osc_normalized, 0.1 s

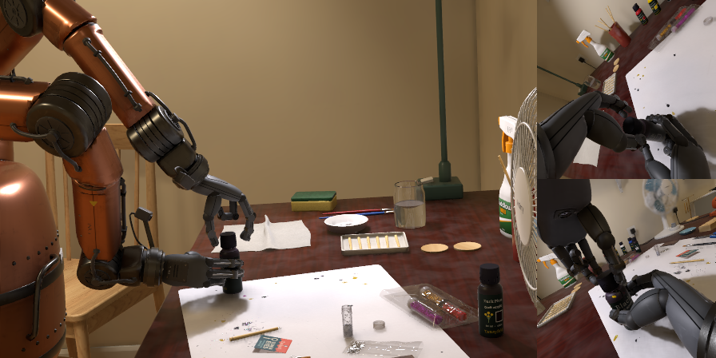R 522 -68 48, 69 68 -26, 70 -71 0, 26, tips 13 19 104, 20 57 105, 5 58 105, -8 36 46. L 526 -69 98, 0 0 -100, -87 -50 0, 42, tips 13 -12 105, 19 -67 105, 5 -67 106, -8 -34 55. Camera 722 -1500 503, -8 97 -21, 99 7 -8

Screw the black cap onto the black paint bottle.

[0.000, 0.000, 0.000, 0.000, 0.000, 0.000, 0.72, 0.000, 0.000, 0.000, 0.000, 0.000, 0.000, 0.000, 0.000, 0.000, 0.000, 0.000, 0.000, -0.005, 0.002, -0.002, 0.002, -0.001, 0.222, 0.02, 0.000, -0.013, -0.003, 0.000, 0.000, 0.000, 0.000, 0.000, 0.000, 0.000, 0.000, 0.000]
